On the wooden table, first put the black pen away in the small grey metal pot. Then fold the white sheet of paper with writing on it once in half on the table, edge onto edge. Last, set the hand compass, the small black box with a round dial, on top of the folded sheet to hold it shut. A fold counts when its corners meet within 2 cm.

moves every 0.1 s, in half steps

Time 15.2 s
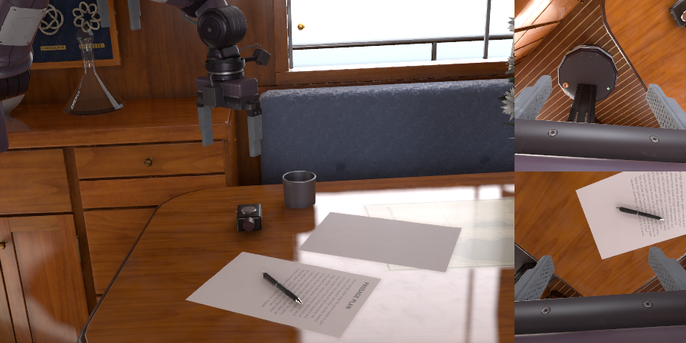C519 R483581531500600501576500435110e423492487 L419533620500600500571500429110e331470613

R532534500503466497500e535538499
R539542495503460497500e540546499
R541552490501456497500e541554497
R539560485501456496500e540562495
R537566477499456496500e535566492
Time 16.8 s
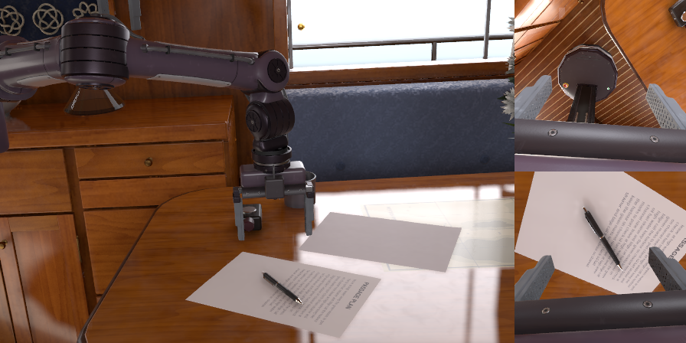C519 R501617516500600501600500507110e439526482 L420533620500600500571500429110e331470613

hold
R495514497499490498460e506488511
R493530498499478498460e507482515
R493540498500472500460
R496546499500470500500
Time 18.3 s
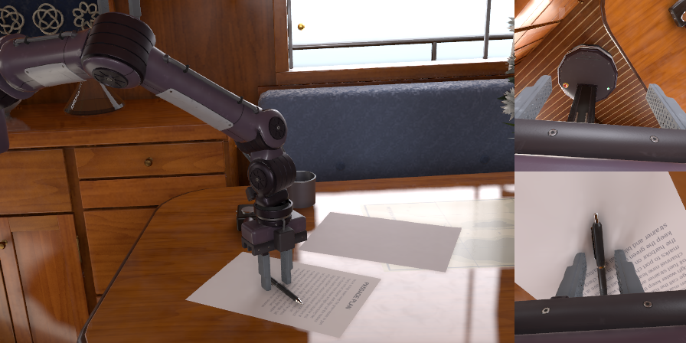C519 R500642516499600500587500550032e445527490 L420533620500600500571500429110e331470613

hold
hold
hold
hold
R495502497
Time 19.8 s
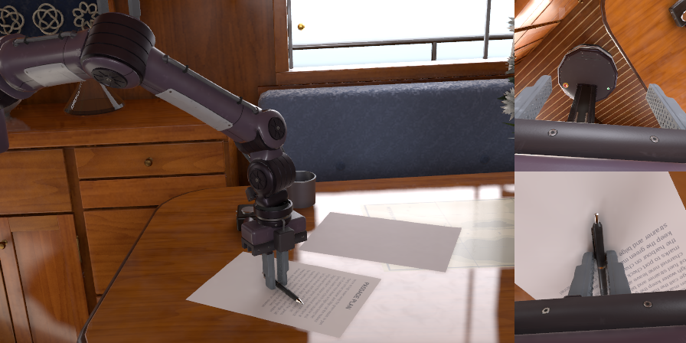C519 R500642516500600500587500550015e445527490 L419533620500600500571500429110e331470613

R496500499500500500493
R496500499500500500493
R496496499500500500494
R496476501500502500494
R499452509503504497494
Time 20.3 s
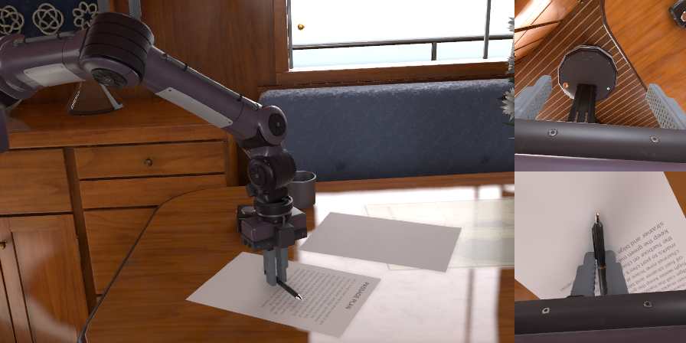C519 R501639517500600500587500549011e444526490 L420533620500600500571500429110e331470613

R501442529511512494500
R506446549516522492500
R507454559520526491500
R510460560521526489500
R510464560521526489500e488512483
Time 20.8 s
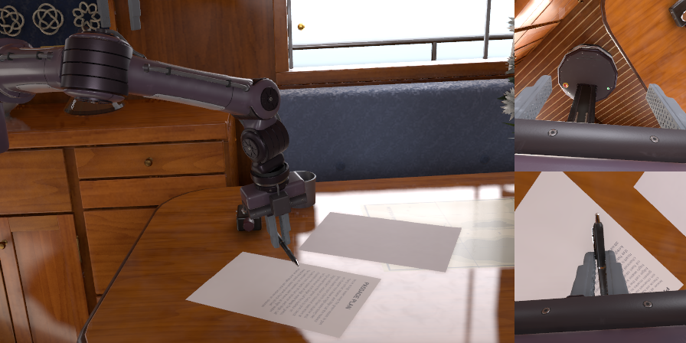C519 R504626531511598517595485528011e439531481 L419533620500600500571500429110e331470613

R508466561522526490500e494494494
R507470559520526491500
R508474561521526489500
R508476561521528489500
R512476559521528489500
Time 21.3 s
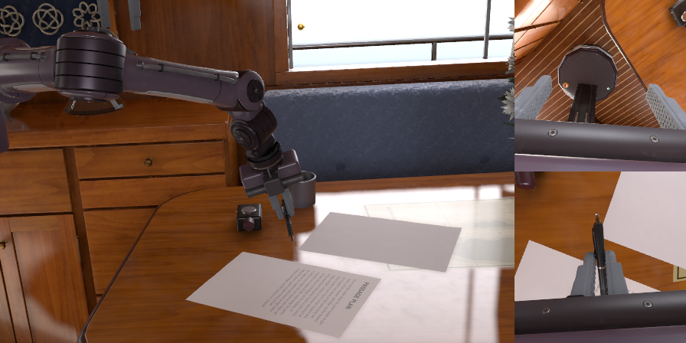C519 R507620547525592530597474501011e437530479 L419533620500600500571500429110e331470613

R511478558522526490500
R509480558522526490500
R509480558521526489500
R511480558521526489500
R511480558521526489500
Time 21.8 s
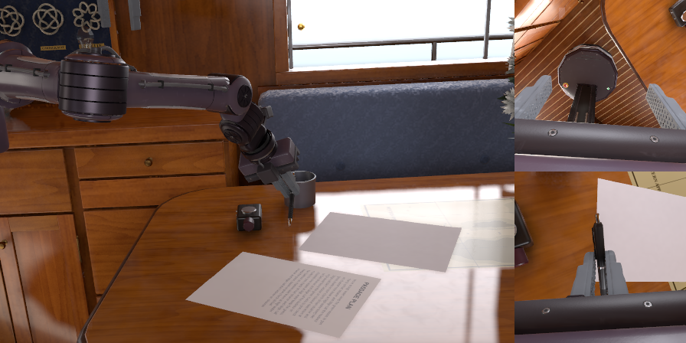C519 R511614565544581540589467468011e437537478 L419533620500600500571500429110e331470613

R511480558521526489500
R513480557521526489500
R511482558521526489500
R511482558521526489500
R510482556520526491500
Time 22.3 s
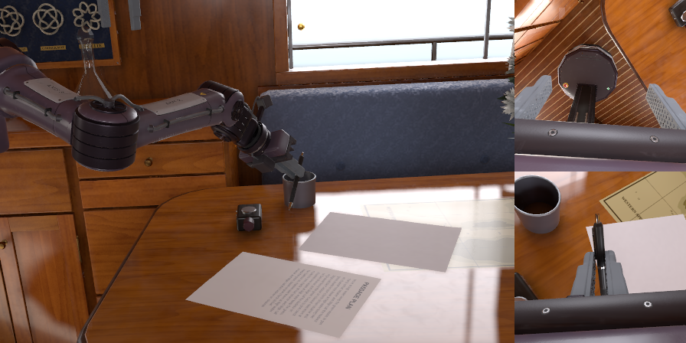C519 R515610581562567541574469440011e438556483 L420533620500600500571500429110e331470613

R510482556520526491500
R510484556521526489500
R510484556521526489500
R510482554521526489500
R510482554521526489500
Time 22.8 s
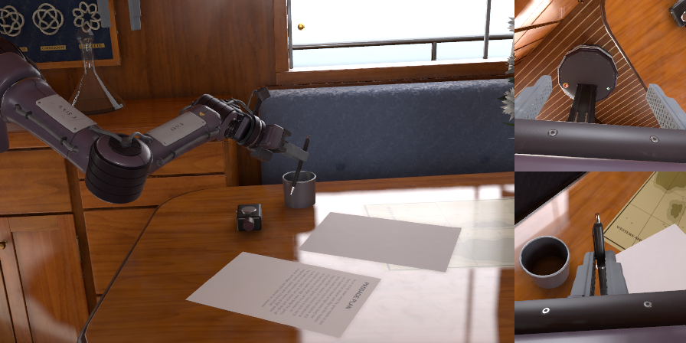C519 R519606597577552536553477418011e439573494 L419533620500600500571500429110e331470613

R510484554521528489500
R510482554521526489500
R510482554521526489500
R510482554521528489500
R509484552521526489500
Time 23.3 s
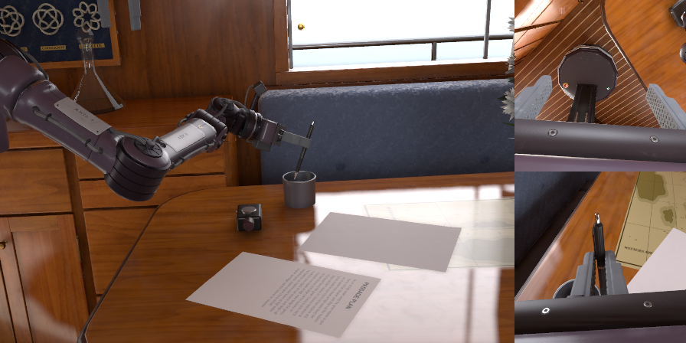C519 R522603610589539524531489405011e442580512 L419533620500600500571500429110e331470613

R508484548520524489500
R506484542518522492500
R502488525511514494500
hold
hold
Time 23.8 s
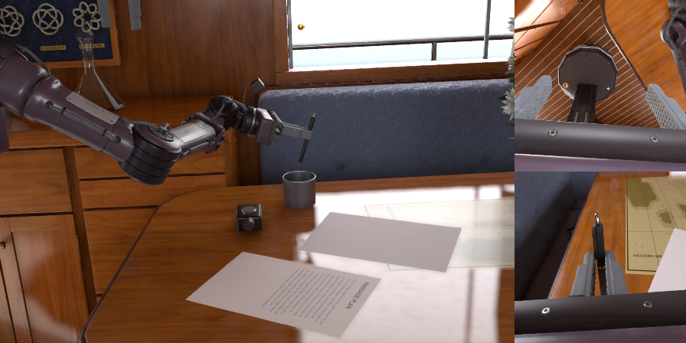C519 R524600619594531514515500401011e445579528 L419533620500600500571500429110e331470613

R497496499
hold
R494508500
R491526499
R489540498
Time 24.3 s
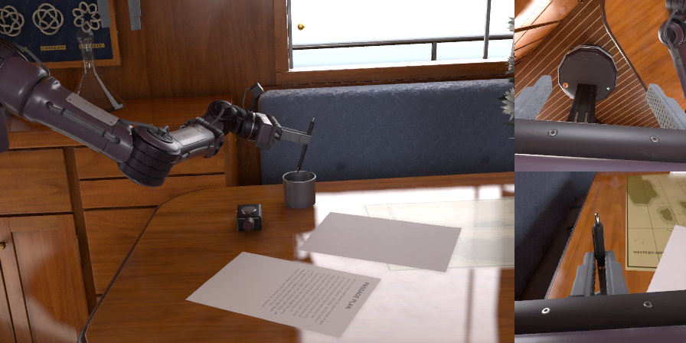C519 R524604619594531514515500401011e444579528 L419533620500600500571500429110e331470613

R487544498e496508506
R487544498
R489540498
R487542498
R487540500
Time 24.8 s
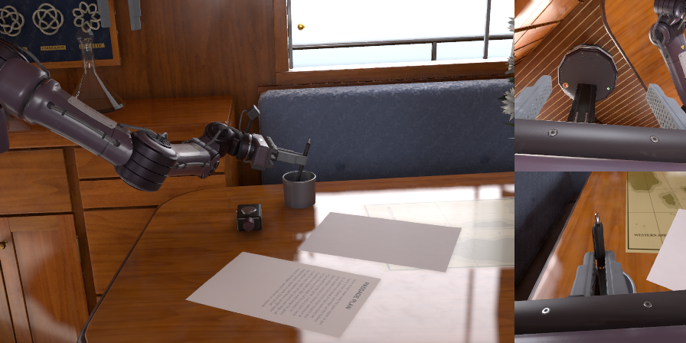C519 R521615619594531515515500401011e443582529 L420533620500600500571500429110e331470613

R491528499
R494512500
hold
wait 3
R496496499
R496494499
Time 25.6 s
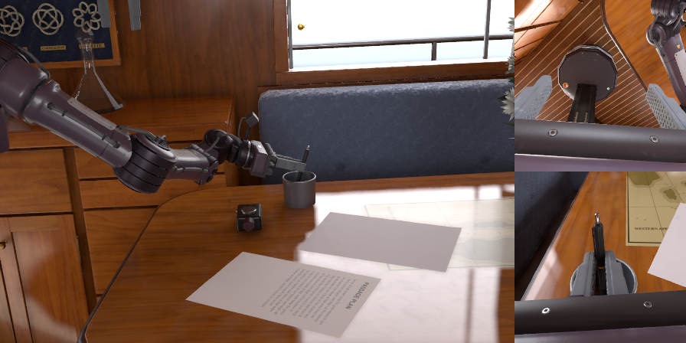C519 R520620618594531514515500401011e442583530 L419533620500600500571500429110e331470613

R496494499
hold
hold
hold
R497498499502500499523
hold
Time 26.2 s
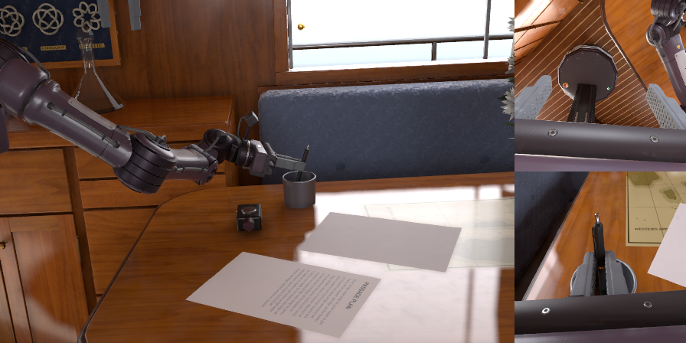C519 R520619618594531515515500401011e442583529 L419533620500600500571500429110e331470613

hold
hold
hold
hold
R485490499
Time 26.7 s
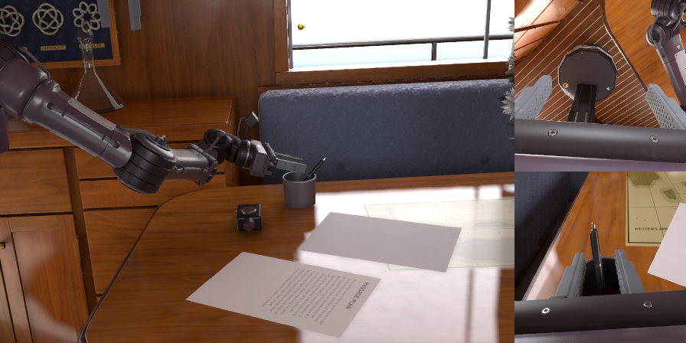C519 R520619618594531515515500401034e442583529 L420533620500600500571500429110e331470613

R467476496
R457470479496498506540
R456476452490492514540
R466488431487486519540e488492396
R482500422484482520540e476494392
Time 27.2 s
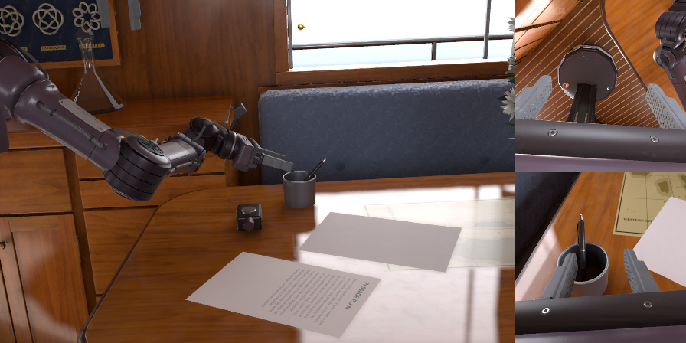C519 R510614607589542519523495403061e442581514 L419533620500600500571500429110e331470613

R493506422482482521540e469496403
R495510423482482523540e463502422
R495510423483482525500e457514441
R494512420483482525500e460516457
R495512415483482525500
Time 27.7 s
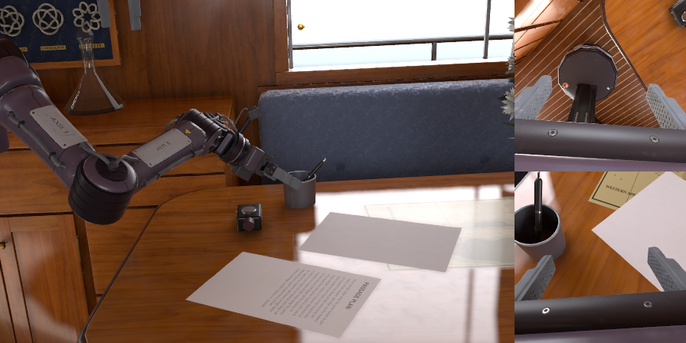C519 R509618585573564525542487410108e432581493 L419533620500600500571500429110e331470613

R495510415481482525500
R495512415481482525500
R495512417481482525500e509466476
R493510416481482525500e516452473
R493510416481482525500
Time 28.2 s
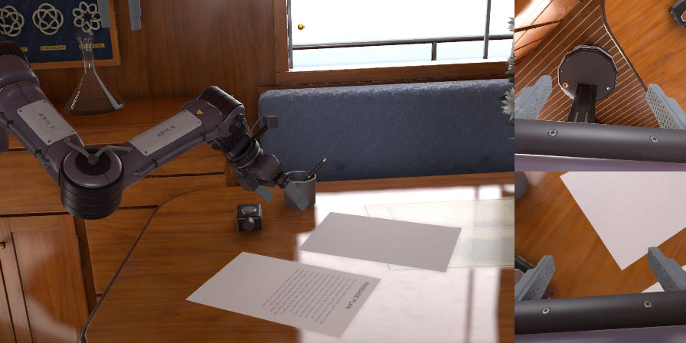C519 R508621562551583523561485422108e430576485 L420533620500600500571500429110e331470613

R493512416481482525500e512458479
R493508416483482525500e517434475
R490508415483482525500e521416476
R490508415481482525500e521414482
R490508415481482523500e521422493
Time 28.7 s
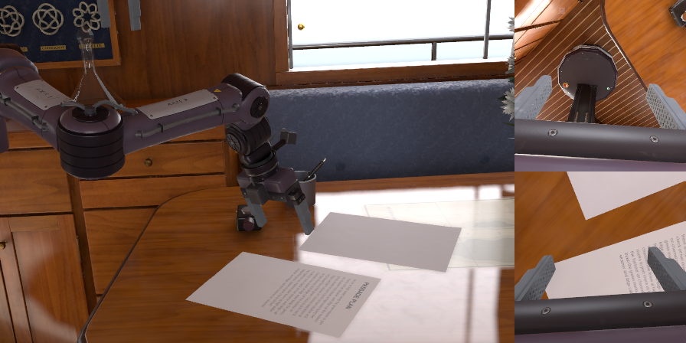C519 R506624541528595516575489435108e434557478 L419533620500600500571500429110e331470613

R492506414482482523500e517438501
R490508415483482525500e518456511
R491508423484486520500
R491510429487486517500e514506516
R488528445489488516500e510518518
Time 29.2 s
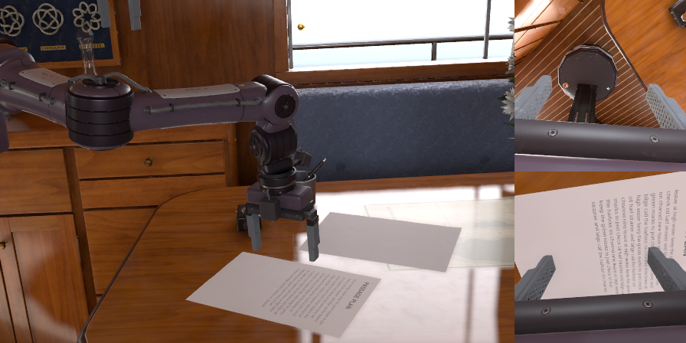C519 R505628517504600503586498450108e438547480 L420533620500600500571500429110e331470613

R491546461491492511500e511526520
R492556477494494506500e508530518
R495548491e507522515
R495536497e506514511
R496526499
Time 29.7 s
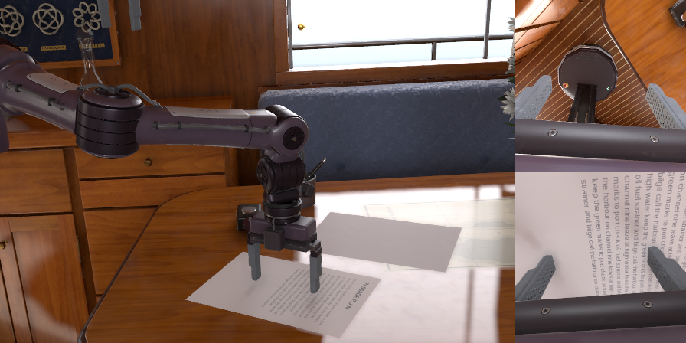C519 R504640513500600500588500453108e440552483 L420533620500600500571500429110e331470613

R496516499
R496506499
R496502499
hold
R496502499500500500460
R496502499500500500490
R496502499500500500490
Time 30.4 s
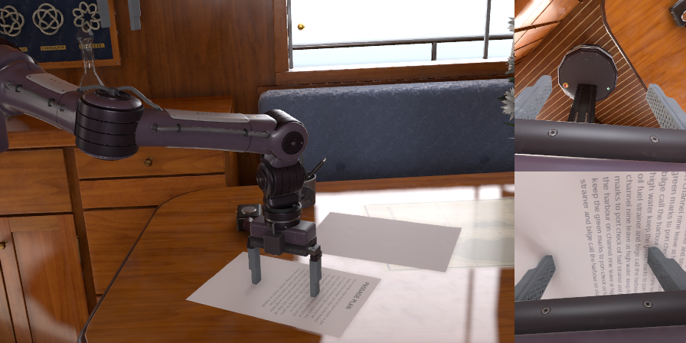C519 R504642513500600500588500453108e440553484 L419533620500600500571500429110e331470613

R496502499500500500490
R496502499500500500490
R496502499500500500490
R496502501500500500490
R496502501500500500490
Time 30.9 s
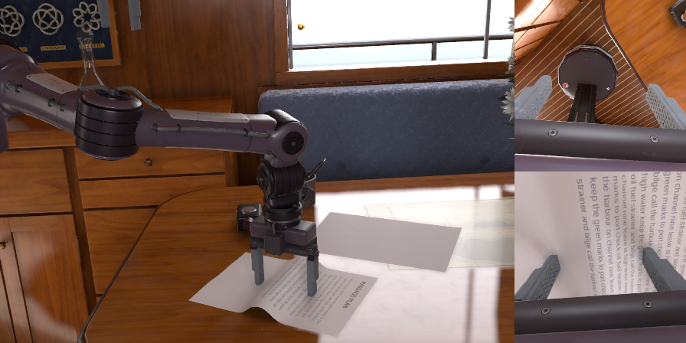C519 R504642513500600500588500453089e440553484 L419533620500600500571500429110e331470613

R496502499500500500490
R494502500500500500490
R494502500500500500490
R496502499500500500490
R496502499500500500490
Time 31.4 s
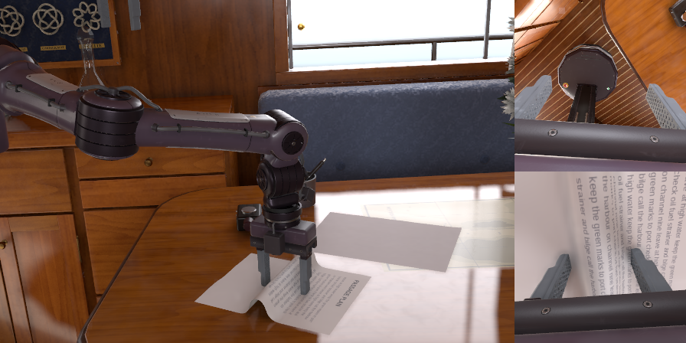C519 R504642513500600500588500453069e440553484 L419533620500600500571500429110e331470613

R496502499500500500490
R496502499500500500490
R496502499500500500490
R496502499500500500490
R496502499500500500490
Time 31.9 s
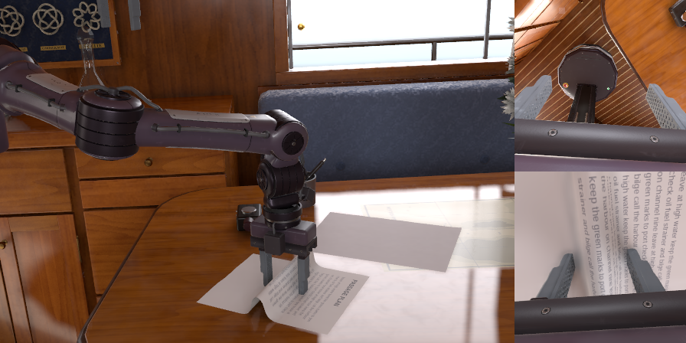C519 R504642513500600500588500453066e440553484 L419533620500600500571500429110e331470613

R494502500500500500490
R494502500500500500490
R496502501500500500490
R496502501500500500490
R496502499500500500490
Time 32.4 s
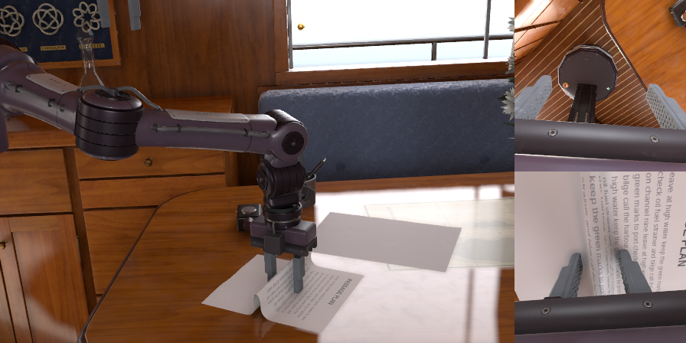C519 R504642513500600500588500453040e440553484 L419533620500600500571500429110e331470613

R496502499500500500490
R496502499500500500490
R494502500500500500490
R494502500500500500490
R496502499500500500490
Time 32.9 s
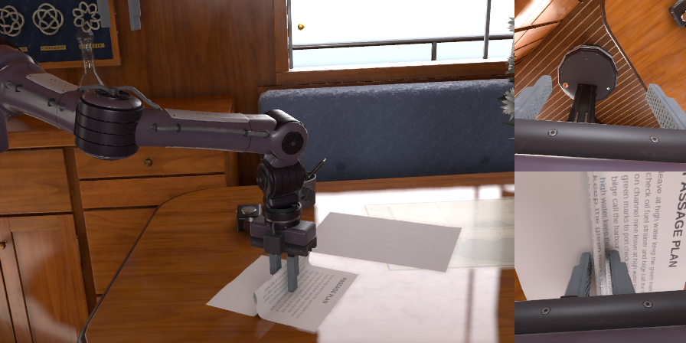C519 R504642513500600500588500453020e440553484 L419533620500600500571500429110e331470613

R496502499500500500490
R496502499500500500495
R496502499500500500495
hold
hold
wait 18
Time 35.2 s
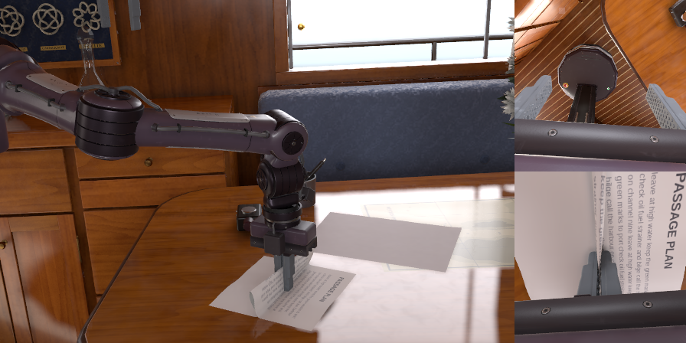C519 R504642513500600500588500452002e440553484 L419533620500600500571500429110e331470613

R497484499496500495500
R501458497491500486500
R508438493488500477500
R513434489486500471500
R519442487483500470500
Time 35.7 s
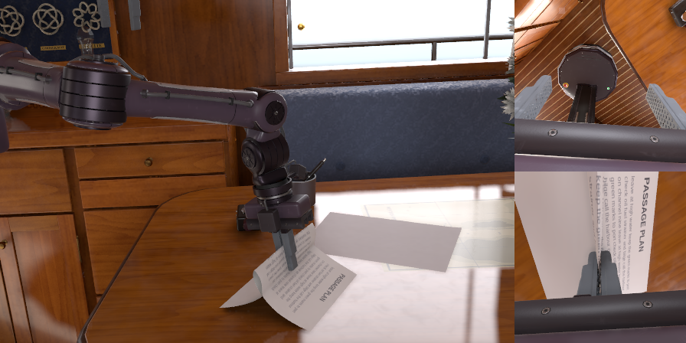C519 R507629511518598490586479454002e438540479 L419533620500600500571500429110e331470613

R523456488483500468500
R527466487485500467500
R526468485483500468500
R526470483482500466500
R526470483482500466500
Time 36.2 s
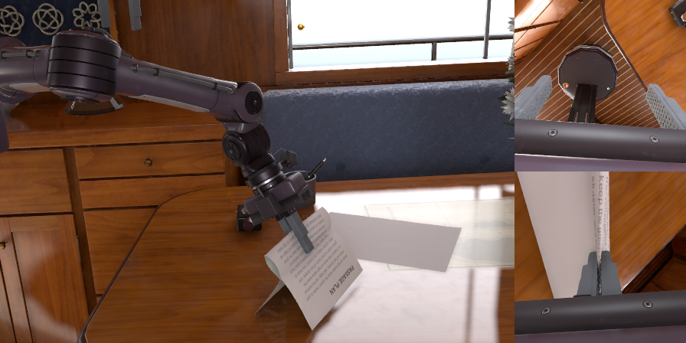C519 R516621507547584474574446460002e435530477 L420533620500600500571500429110e331470613

R526470483483500468500
R526472485483500468500
R523472486483500470500
R519474487486500471500
R512482492491500480500
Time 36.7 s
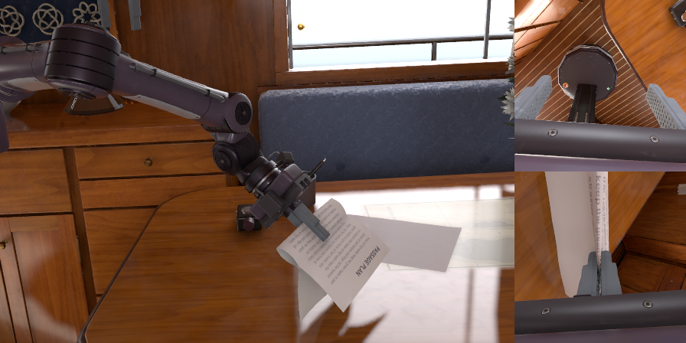C519 R522614503568563463556423470002e435528477 L420533620500600500571500429110e331470613

hold
hold
hold
R497496499
hold
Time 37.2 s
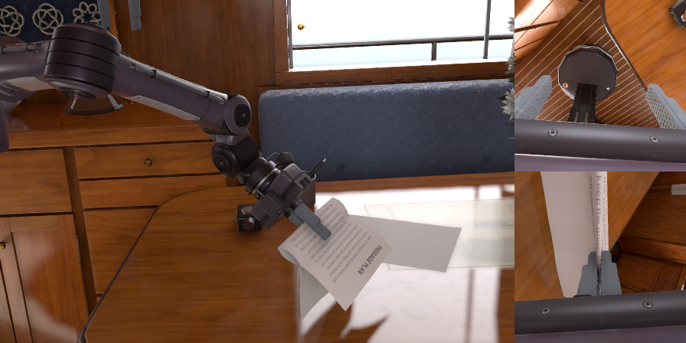C519 R523613503569562463554422470002e435528477 L420533620500600500571500429110e331470613

hold
hold
R498498501
hold
hold
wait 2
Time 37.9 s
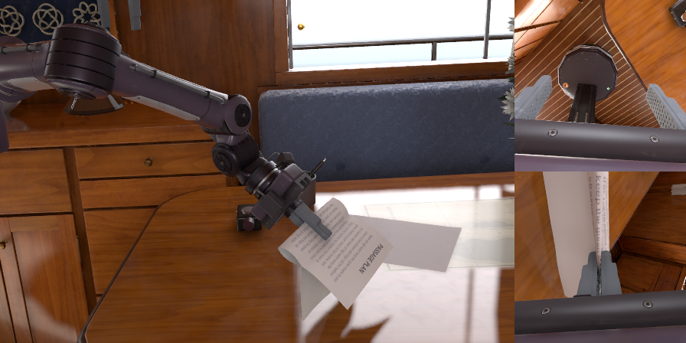C519 R523614503569562463554422470002e435528477 L420533620500600500571500429110e331470613

R482514508
R467532515501500502500
R462544519502500506500
R464546519502500506500
R465548516504500505500
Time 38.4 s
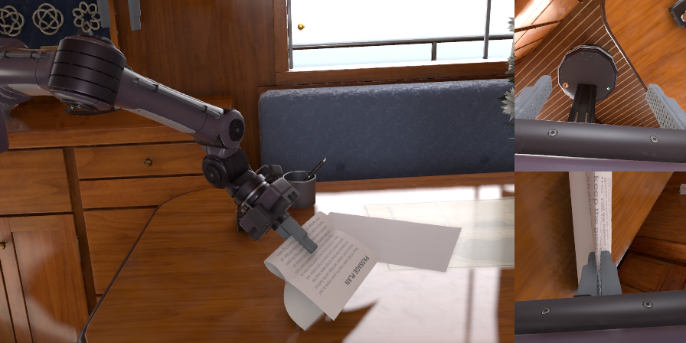C519 R516623507567565463557424469002e436533477 L419533620500600500571500429110e331470613

R469548515504500507500
R473542513505500509500
R476538510506500511500
R480534509506500511500
R485528507506500511524
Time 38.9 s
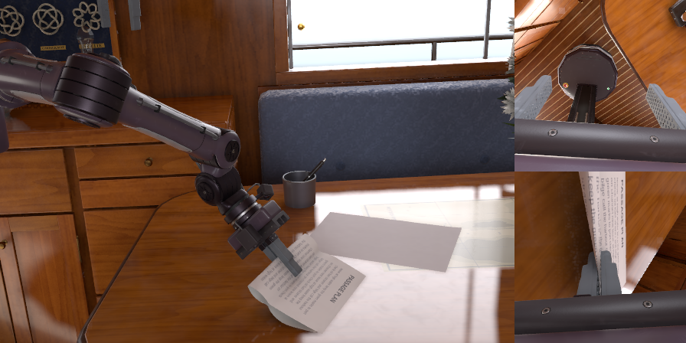C519 R509635510561572467563431466002e437539478 L419533620500600500571500429110e331470613

R491516503
R494504502
hold
hold
hold
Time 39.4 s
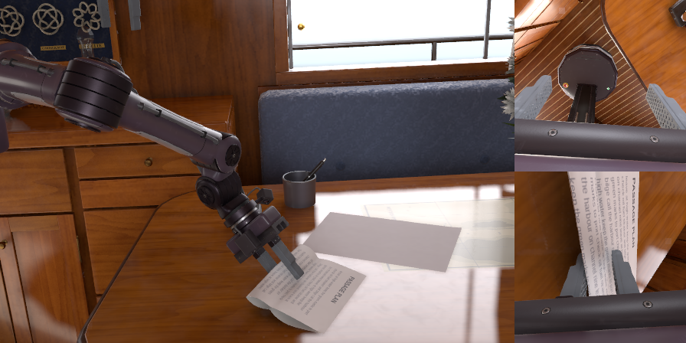C519 R508637511559574468565433465026e437540478 L419533620500600500571500429110e331470613

hold
hold
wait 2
R476494510501500502500
R453490524
R444488529
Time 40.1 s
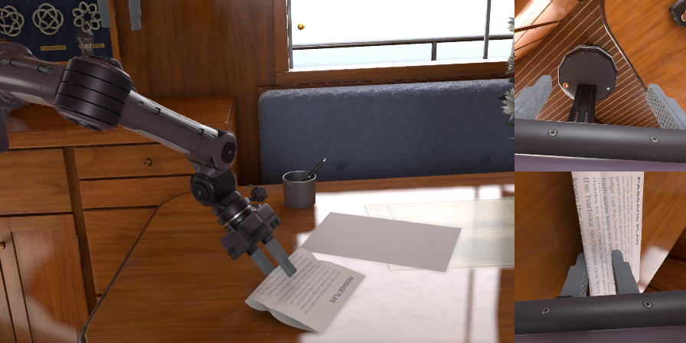C519 R505637513558575468566434464026e437540478 L420533620500600500571500429110e331470613

R443488530501500502500
R443484530
R444478529503500503500
R458460525508498510500
R474442522510496518540
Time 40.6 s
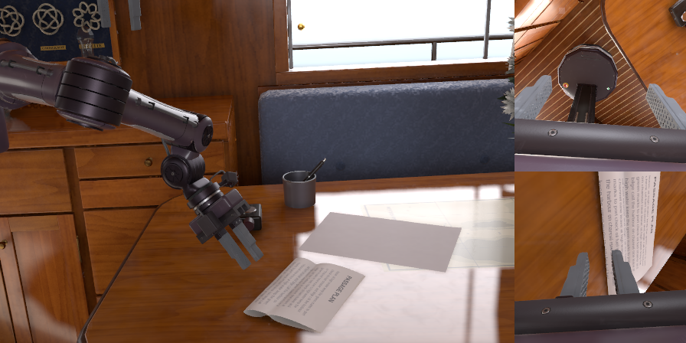C519 R490632521556577470568436463026e437538478 L420533620500600500571500429110e331470613

R484450541514492523540
R491472566518486523540
R496490582522480520540
R498500587523478518540
R499502589523478518500
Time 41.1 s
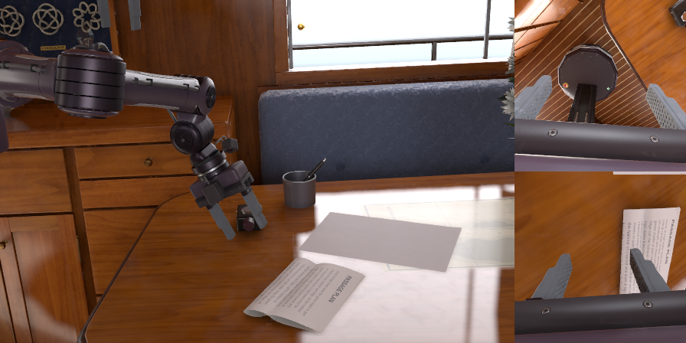C519 R488624540541591493585459465074e437537478 L420533620500600500571500429110e331470613

R497502590521478518500
R497502592523476518500
R497502590523476518500
R496500588522478516500
R494500589522478516500
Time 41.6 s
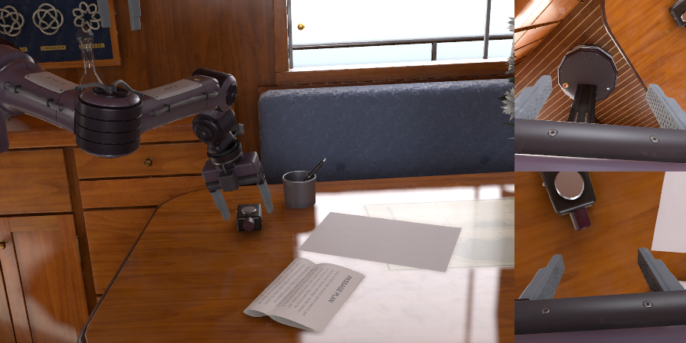C519 R488625562525595518595479478085e440553484 L419533620500600500571500429110e331470613

R494498589523478518500
R493498587521478518500e520542554
R495500580520480514500e520528554
R497498566517482513500e517524549
R496498537
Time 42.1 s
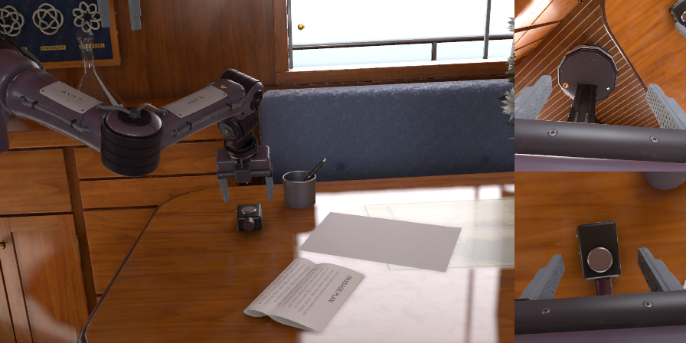C519 R487625587502591541600499497085e445564498 L420533620500600500571500429110e331470613

R496496512503498501500
hold
R497498497
hold
hold
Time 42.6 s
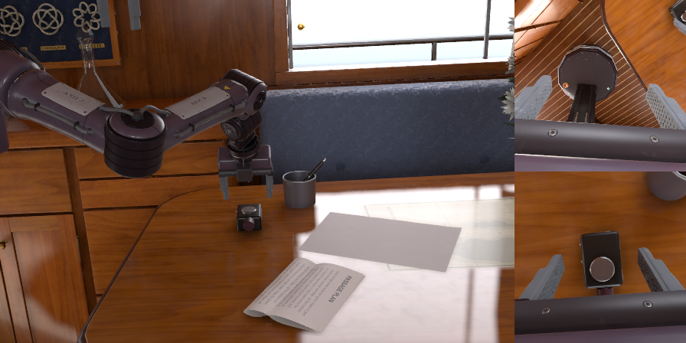C519 R487625589501591542600500498085e445565499 L419533620500600500571500429110e331470613

R499500498
hold
hold
hold
R496514501500496500500
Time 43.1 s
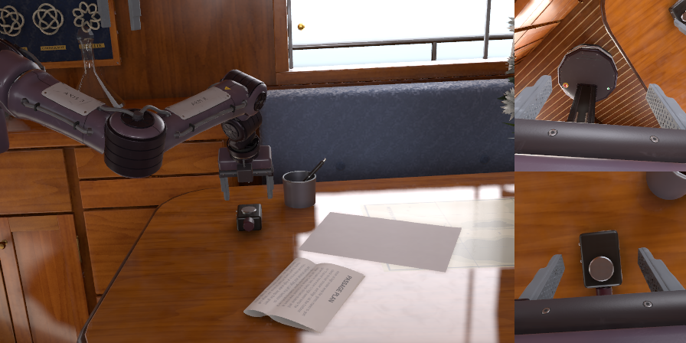C519 R487626589501591542600500498085e445565499 L419533620500600500571500429110e331470613

R497532503500494500500
R497540503500496500500
R496538501500498500500
R496536499
R497532499
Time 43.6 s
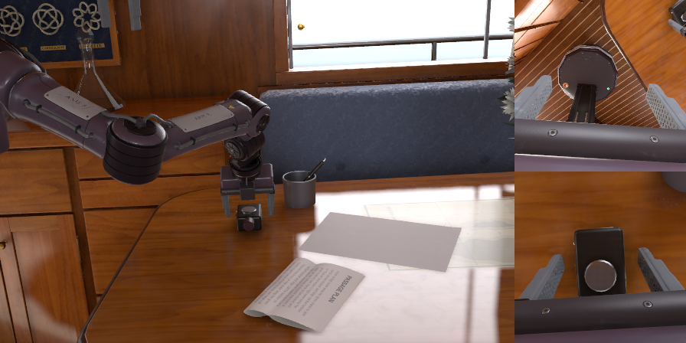C519 R487636589499591542600501502085e445568500 L420533620500600500571500429110e331470613

R498518501
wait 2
R497498499
R497498499500500500460
R497498499500500500460
R496498501502500499460
hold
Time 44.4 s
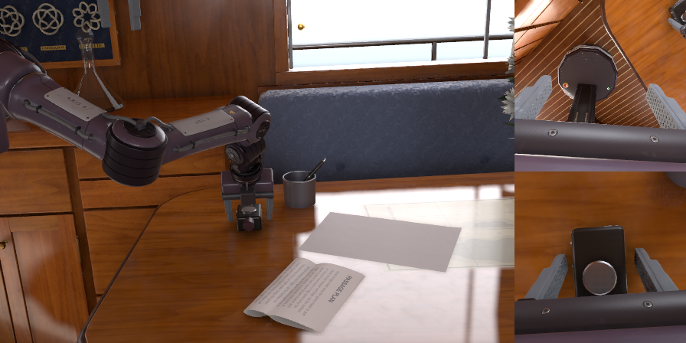C519 R487639589499591542600501501070e444569500 L420533620500600500571500429110e331470613

R497496499499500498460
R497496499499500498460
R497492499500500500490
R500472494500500500490
R507450483500502500490
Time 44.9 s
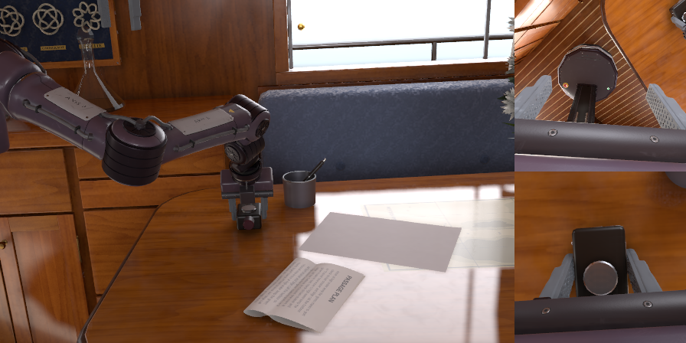C519 R487638589499591542600500501056e444568500 L420533620500600500571500429110e331470613

R513442458
R517446433500502500500
R522464416
R527486406
R529496404
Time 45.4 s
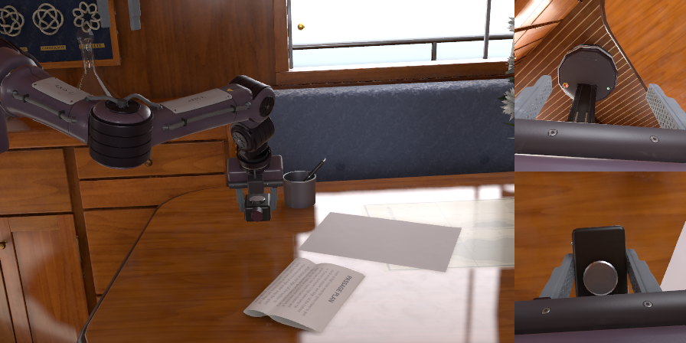C519 R492626573500591542600500500056e442556488 L419533620500600500571500429110e331470613

R529496404
R527498404
R527498404500502500500
R528496402
R527496400
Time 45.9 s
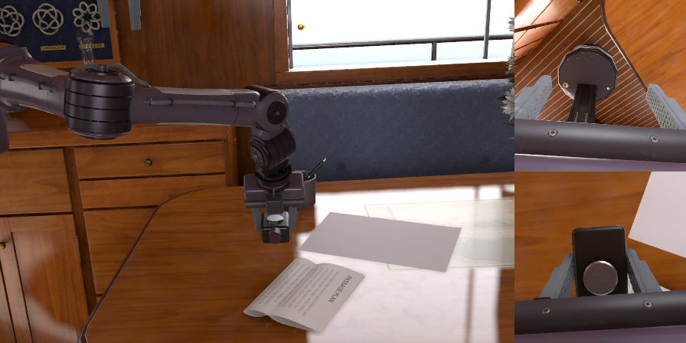C519 R502626543500590543600500499056e438542479 L419533620500600500571500429110e331470613

R526498402
R527498404
R526498402
R526502407
R516518429
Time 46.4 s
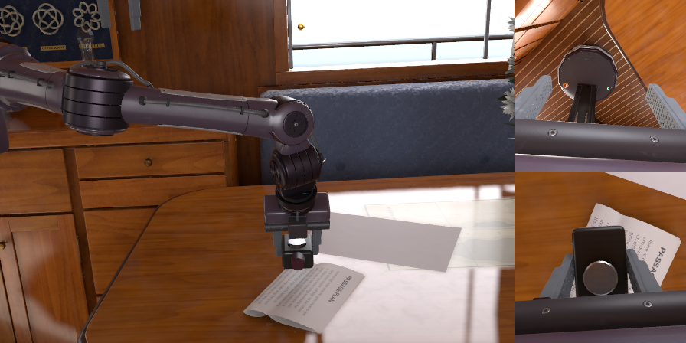C519 R511626516501590543600500499056e438544480 L419533620500600500571500429110e331470613

R504536456e518540528
R497540480e514524523
R497534497e510518518
R494530500
R492522501
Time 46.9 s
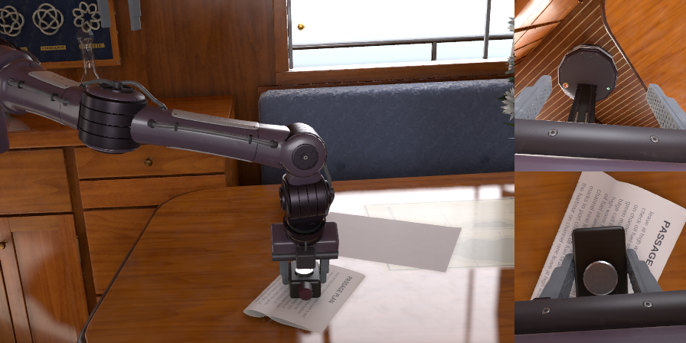C519 R513637510500590543600500499056e441551485 L419533620500600500571500429110e331470613

R492510501
R494502500
hold
hold
R494498502500500500522
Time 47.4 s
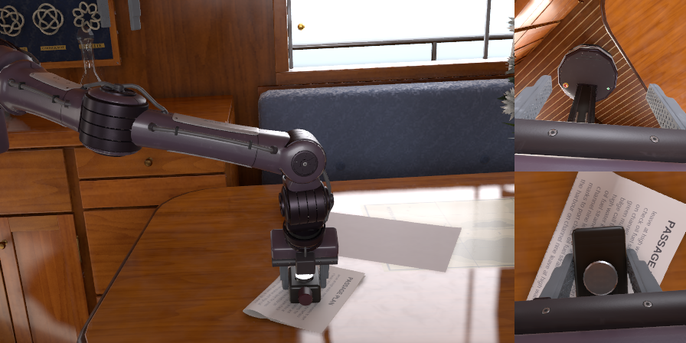C519 R513639510500591543600500499056e441552485 L419533620500600500571500429110e331470613

hold
hold
hold
hold
hold
